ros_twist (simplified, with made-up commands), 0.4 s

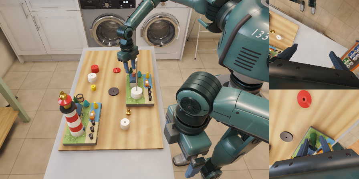R 399 -344 940, -8 12 -99, -86 -51 1, 38. L 420 240 1149, 0 0 -100, 0 100 0, 110. Base. Camera 582 422 1595, -18 -67 -72, -96 27 -1

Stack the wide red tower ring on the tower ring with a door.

right_twist: {linear: {x: -0.028, y: -0.168, z: 0.031}, angular: {x: 0.31, y: 0.14, z: -0.56}}
right_gripper: {position: 0.060}
left_twist: {linear: {x: 0.000, y: 0.000, z: 0.000}, angular: {x: 0.00, y: 0.00, z: 0.00}}
left_gripper: {position: 0.110}
cmd_vel: {linear: {x: 0.000, y: 0.000}, angular: {z: 0.000}}
